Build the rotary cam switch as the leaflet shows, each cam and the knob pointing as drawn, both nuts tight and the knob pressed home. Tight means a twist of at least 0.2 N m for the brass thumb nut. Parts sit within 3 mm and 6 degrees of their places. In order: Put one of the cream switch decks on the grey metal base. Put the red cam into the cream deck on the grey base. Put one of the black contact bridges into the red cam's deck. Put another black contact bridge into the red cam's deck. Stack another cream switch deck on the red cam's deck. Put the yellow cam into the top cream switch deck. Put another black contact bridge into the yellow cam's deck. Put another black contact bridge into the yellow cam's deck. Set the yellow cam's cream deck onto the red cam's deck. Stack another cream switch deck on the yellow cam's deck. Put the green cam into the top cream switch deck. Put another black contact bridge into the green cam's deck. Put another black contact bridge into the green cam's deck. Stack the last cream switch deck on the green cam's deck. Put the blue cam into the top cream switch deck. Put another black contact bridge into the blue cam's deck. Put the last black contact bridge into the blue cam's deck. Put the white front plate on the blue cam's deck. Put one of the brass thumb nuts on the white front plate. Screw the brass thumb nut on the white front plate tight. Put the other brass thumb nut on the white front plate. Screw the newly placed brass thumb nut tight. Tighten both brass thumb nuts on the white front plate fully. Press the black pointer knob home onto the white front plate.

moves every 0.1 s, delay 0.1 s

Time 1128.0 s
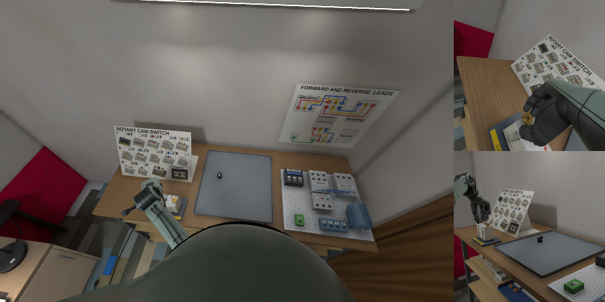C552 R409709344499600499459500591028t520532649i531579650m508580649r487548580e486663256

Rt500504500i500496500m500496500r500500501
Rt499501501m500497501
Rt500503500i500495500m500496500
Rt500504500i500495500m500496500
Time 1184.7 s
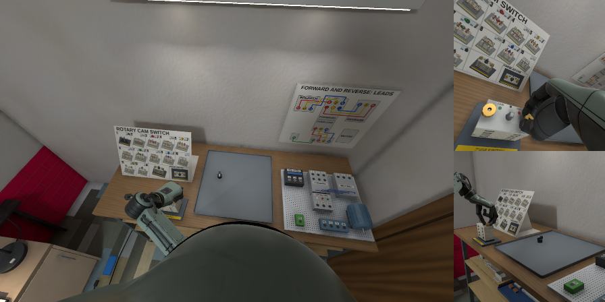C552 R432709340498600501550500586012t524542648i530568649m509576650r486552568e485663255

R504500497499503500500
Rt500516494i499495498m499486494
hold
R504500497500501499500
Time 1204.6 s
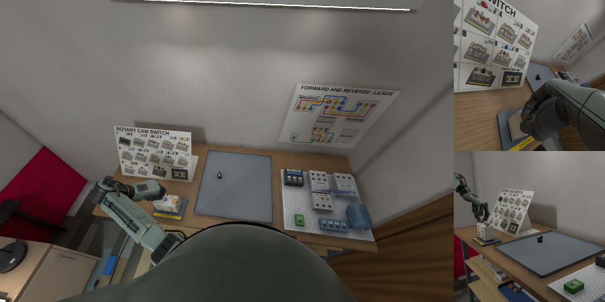C552 R409709344499600501584501554011t522541649i531569650m509573650r487551570e456651273

R501500498
Ri500498499
Rt499505499r500500501
Rt499503499i500498499m500498499
Rt500501500i500499500m500499500
Rt500499500i499500500m500501500r500500499
Ri499501500r500500499
Rt500499500m500501500
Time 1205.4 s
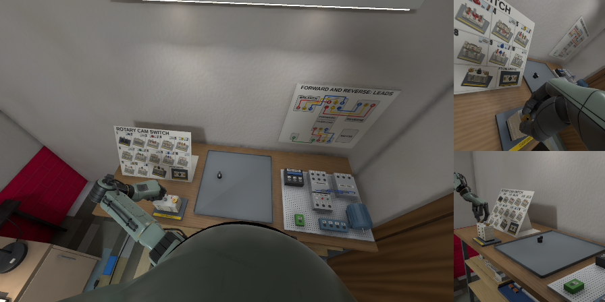C552 R410709344499600501586501551015t522539649i531572651m509573650r487550571e455650274

Rt500499500i500501500m500501500
Rt500497500i500503500m500503500
Rt499494500i500509500m500506500r500499503
Rt498492499i500511499m500508499r500498506
Rt498495499i500507499r500499506
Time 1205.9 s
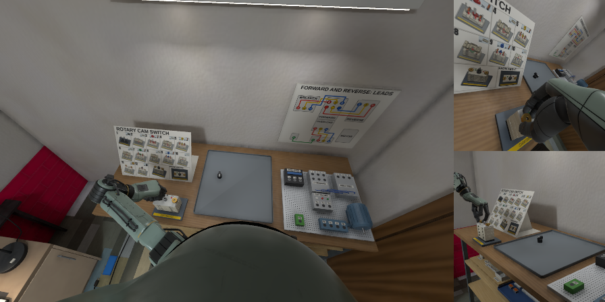C552 R410709343499600501586501551022t522535649i530576651m509576650r487550571e455650274

Ri500502500r500499505
Rt499499500r500500504
hold
hold
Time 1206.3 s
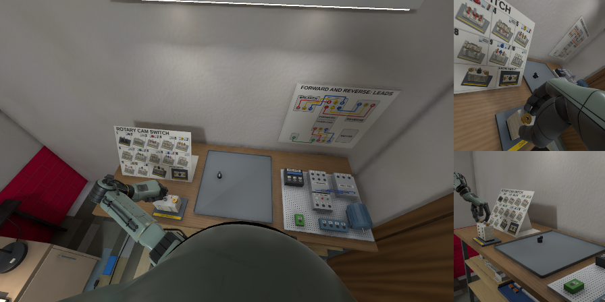C552 R410709343499600501586501551033t520530648i530583650m509582649r487548578e455650274

R500495500500499500500
R501491500500497500500
R504488499500496500500
R509488499500495500500
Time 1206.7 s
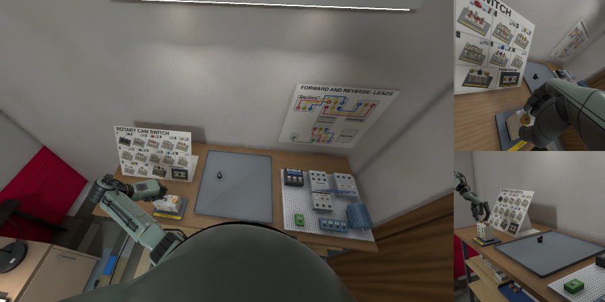C552 R410707343499600501585501553034t520530649i530583650m509582649r487549579e456650274

R519492499500495500500
R528498498500496499500
R532500497
R531501496500498500500
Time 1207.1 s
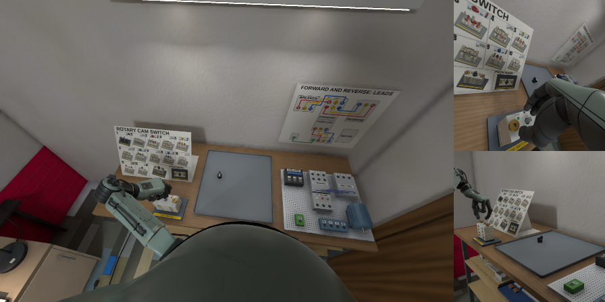C552 R419703343499600501581500559034t520530649i530583650m509582649r487549579e466656269

R527501497500497500500
R523501498
R516501498500499500500
R510500499
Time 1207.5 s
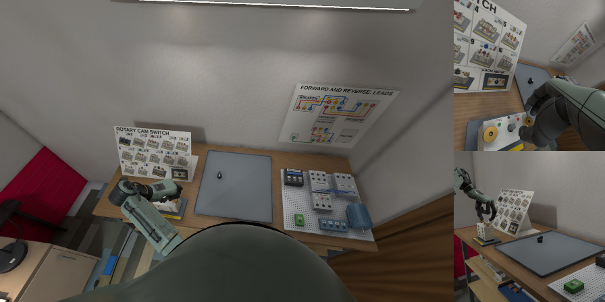C552 R430703342499600501579501561034t520530649i530583650m509582649r487549579e473659265

R506500500
R502500500500500499500
hold
hold
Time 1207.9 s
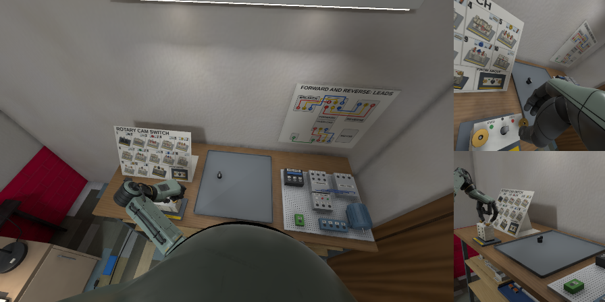C552 R433704341499600501579500562034t520530649i530583650m509582649r487549579e475660263

hold
hold
R504500503500501500500
R508500507500502500500
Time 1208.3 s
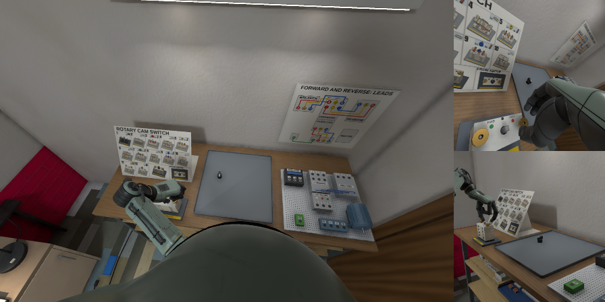C552 R433704341499600501579500562034t520530649i530583650m509582649r487549579e475660264

R514499511500504500500
R519499514500506500500
R525499518500508500500
R529498522501509500500
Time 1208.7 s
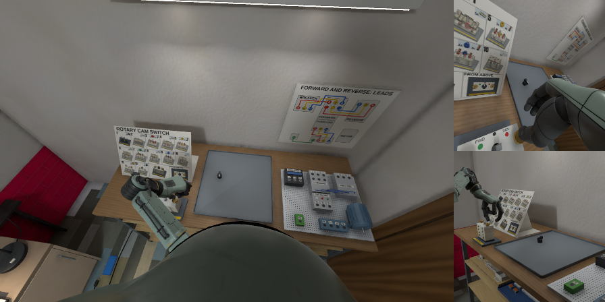C552 R440703347499600500583501556034t520530649i530583650m509582649r487549579e476660265

R532499525501510500500
R533502526500511500500t500501500i500499499m499499500
R532504528500511499500
R531504530501512499500
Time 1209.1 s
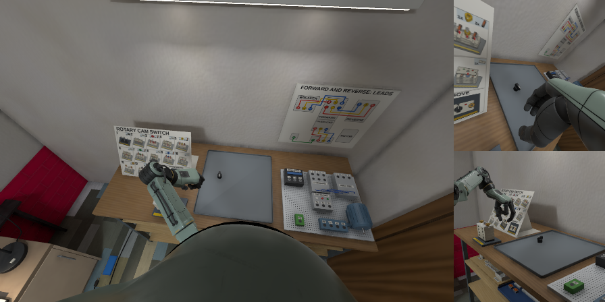C552 R454704358499600500591501542033t520530649i530582650m508582649r487549579e477659271

R531504530501512499500t500503499i500499500
R531505530500512500500t500501500i501501500
R531505530500512500500t500502500i500501500
R530505530501512499500t500506499i500499500m500497499r500500498
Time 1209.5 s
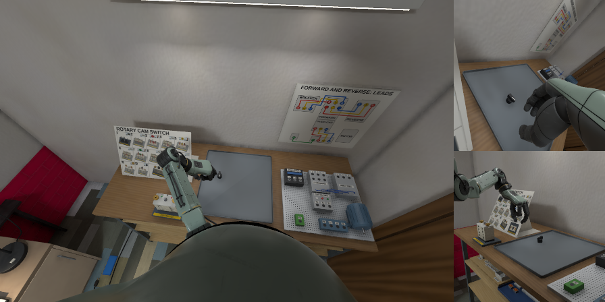C552 R468706371499600500597501524031t520532648i531582649m508581649r487549579e477655282

R529504528501512499500t499500500m500499500r500500501
R527504525501511500500t500504499m500498500r500500499
R523503522501508500500t500497501i500501501m500501501r500500501
R518502518500507500500t500500501i500501500
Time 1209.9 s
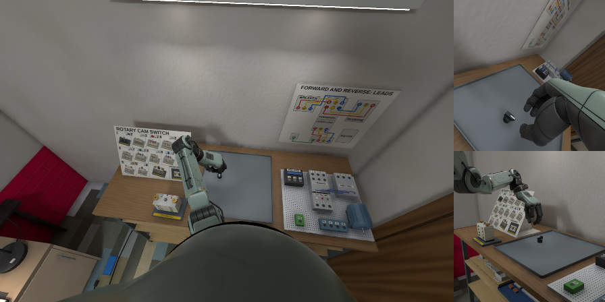C552 R480708383499600501600501507026t520535648i530580649m508580649r487549579e479649294

R513502512500505500500t500503500i500498500m500498500r500500499
R508501508501503499500t500499500i500499500m501500500r500500501
R504500504
Rm500501500r500500501
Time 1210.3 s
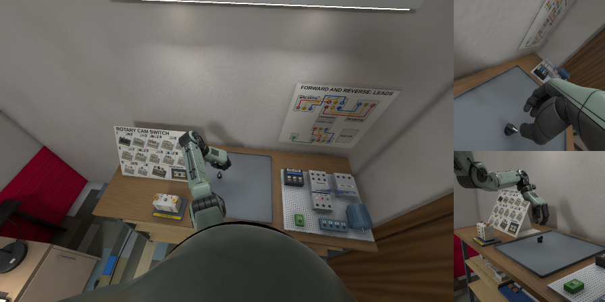C552 R485709388500600501600500500026t520535648i530580650m508579650r487549579e479645302

hold
hold
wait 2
R499501500
hold
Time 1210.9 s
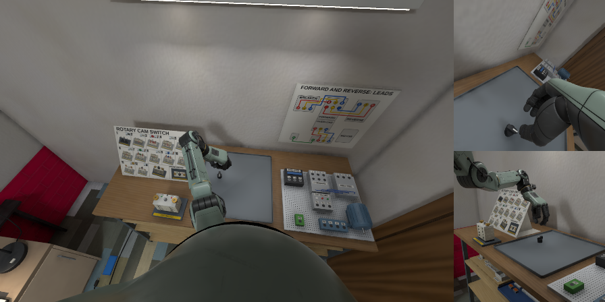C552 R486709388500600502600500500029t519533648i530580650m508580650r487549580e479645302

hold
hold
R500502500
R500509500e500509500
R500517500e500518500
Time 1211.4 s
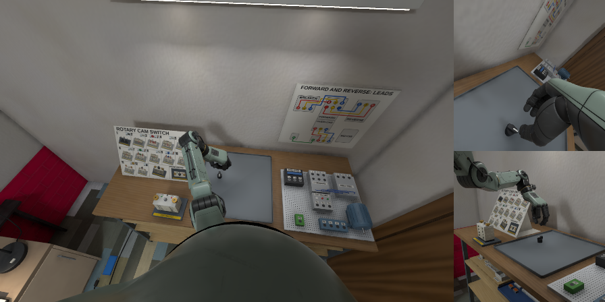C552 R485709388500600502600500500029t519533648i530580650m508580650r487549580e479644302

R500522500e500522500
R500521500e500521500
R500516500e500519500
R500508500e500511500
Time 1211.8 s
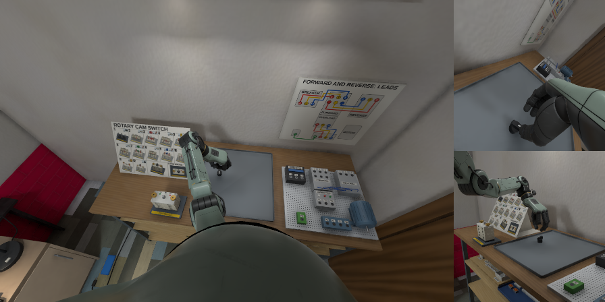C552 R485710388500600501600500500029t519533648i530580650m508580650r487549580e479644302

hold
hold
hold
hold
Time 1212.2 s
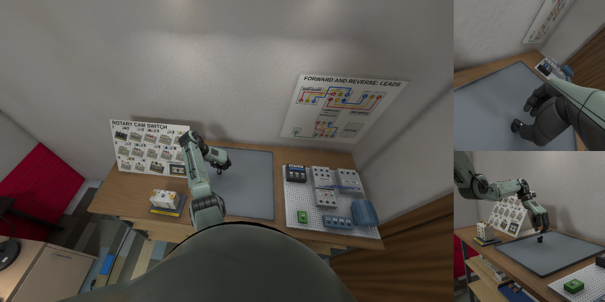C552 R485709388500600502600500500029t519533648i530580650m508580650r487549580e479644302

R500504500i500499500
R500508501t500501500i500498500m500499500
R500511502t500503500r500500499
R500513503t500501500r500499500
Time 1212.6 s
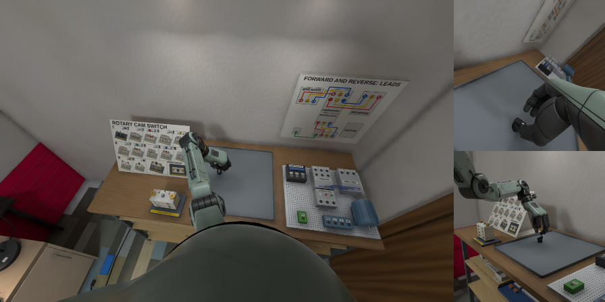C552 R485712388500600501600500500027t520534648i530579650m508579650r487549580e479644303

R500515502t500502500i500498500m500499500
R500514501t501507498i500496499m500497499r500500498
R501511500t500499500i500499500m500501500r500501500
R501508499t500504499i500498499m500498499r500501499
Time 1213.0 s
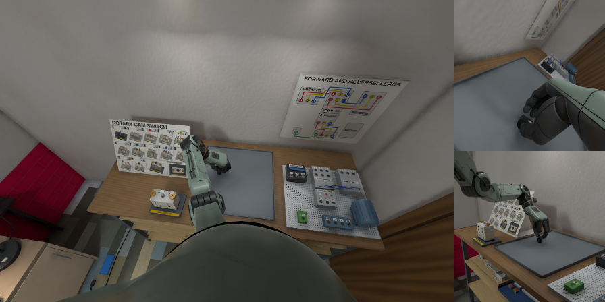C552 R485718389500600501600500500020t520538648i530576650m508578649r487548579e479643304

Rt499497501i500501500m500500501r500500501
Rt500501500i500499500m500499500
Rt500503500i500498500m500499500r500500498
Rt500498501i500501501m500500501r500500501
Rt500499501i500500501m500499501r500500501
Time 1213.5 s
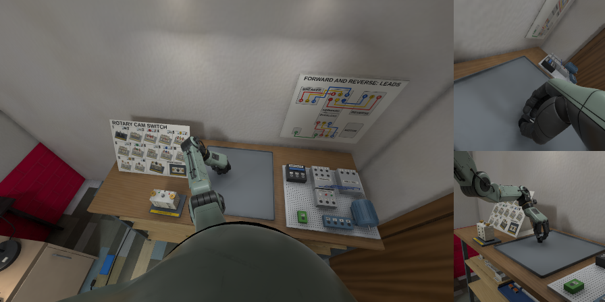C552 R485719389500600502600500500019t520538648i530575649m508577649r487549578e479642304

Rt500502500i500497500m500496500
Rt500505500i500494500m500494500
Rt500505500i500494500m500495500
Rt500499500i500495500m501500500
Rm500500499
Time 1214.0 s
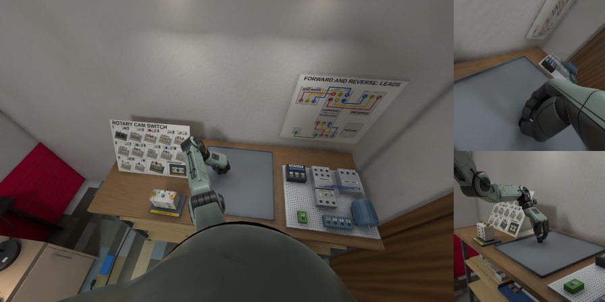C552 R485719389500600502600500500014t520539649i531571650m508574651r487549580e479642304

Rt500507498i500497499m500496498r500500499
Rt501510498r500500497
Rt501509498m500496499r500500496
Ri499497499m500495499
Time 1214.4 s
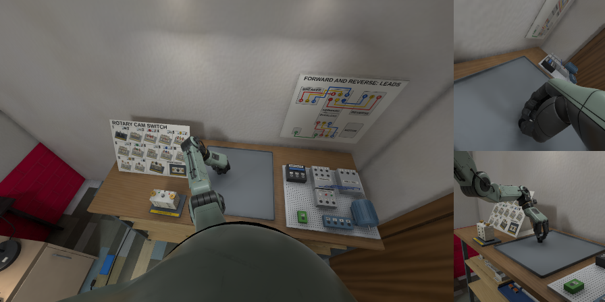C552 R485719389500600502600500500011t520541648i531569650m508573650r487549579e479642304

R500501500t500507498i499496498m500494498r500500497
Rt500508498i499495498m499493498r500500497
Rt500509497m499493497r500500497
Rt500507498i499497499m499495498
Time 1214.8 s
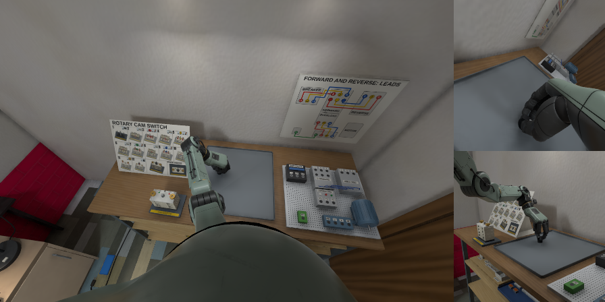C552 R485719389500600502600500500010t520541648i531568649m508573650r487549574e479642305

Rt500502500i500499500m500498500r500500501
Rt500499500i500501500m501501500r500500502
hold
Rt500499500i500501500m500502500
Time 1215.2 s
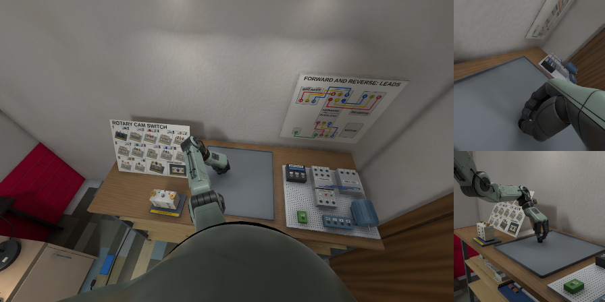C552 R485719389500600502600500500012t520541648i531570650m509574650r487549575e479642305

Rt500498500i500501500m500502500
Rt500496500i500503500m500504500
Rt500495500
Rm500502500
Rt500497500
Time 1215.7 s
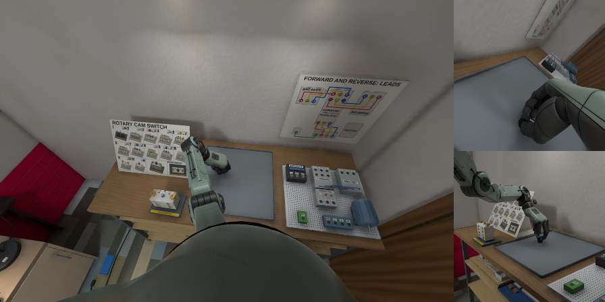C552 R485719389500600501600500500019t520537648i531572650m509577650r487549575e479642305

Rt501500500
R500498500t500501500i500502500m500499500r500500502
R499497501r500500503
Ri500502500r500500504
hold
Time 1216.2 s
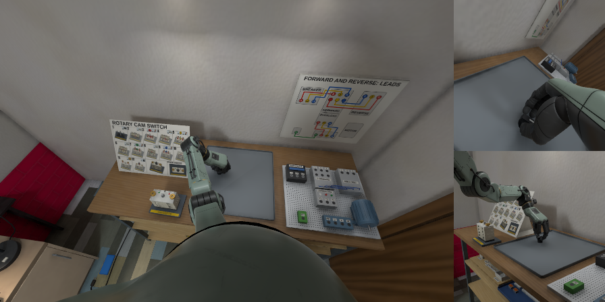C552 R485719389500600502600500500020t520537648i531574650m509577650r487549576e479642305

Ri500501500r500500502
Rt500502500i500497500m500496499
Rt500503500i500496500m500494499
Rt500503501m500494500
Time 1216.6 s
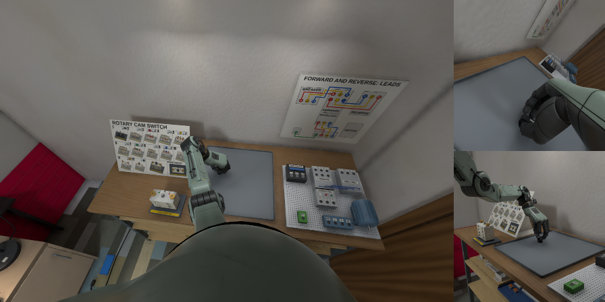C552 R485719389500600502600500500016t520538648i531573650m509573650r487549579e478642305

Rt500503500i500495500m500495500
Rt500498500i500496500m499500500
Ri500495500
Ri500495500
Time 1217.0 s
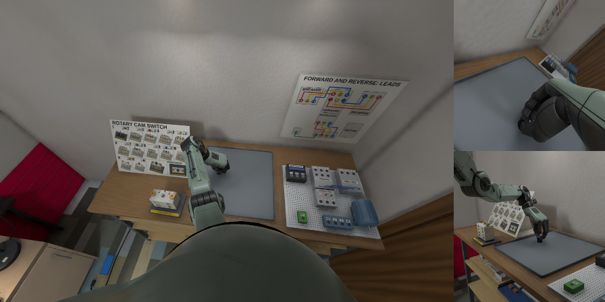C552 R485719389500600502600500500013t520538649i531568650m508571650r487549580e478642305

Ri500495500m500501500
Rt500501500i500498500m501500500
Rt500507499i499498499m500497499r500500499
Rt501513497i499496498m500494498r500500496
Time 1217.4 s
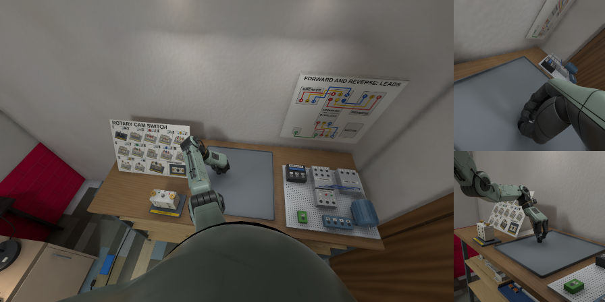C552 R485719389500600502600500500012t519538648i531565650m508571650r487549579e478642305

R500499500t502518495i498493497m499492497
R500497500t502518494i498491496m499490496r500500496
R500494500t502518494i498490496m499488495r500500497
R500492500i498489496r500500497
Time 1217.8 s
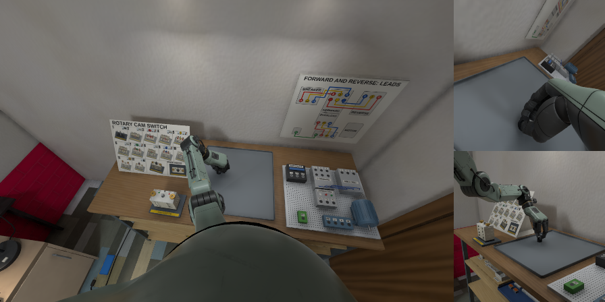C552 R485717389500600502600500500008t519541648i531565650m508571650r487549574e479643304

R500491499r500501497
R500490499r500501497
R500492500
Rt503518494r500501497
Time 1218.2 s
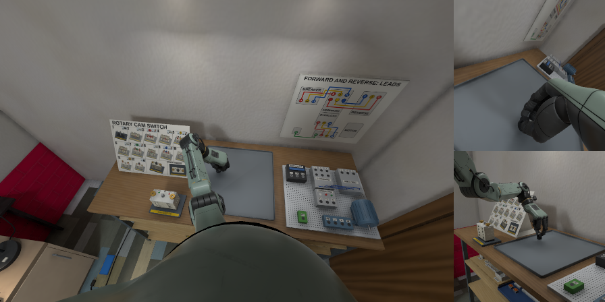C552 R485713389500600502600500500008t519540648i531564650m508571650r487550571e479643303

hold
hold
Rr500501498
R500498499500499500500
R500496497500497500500
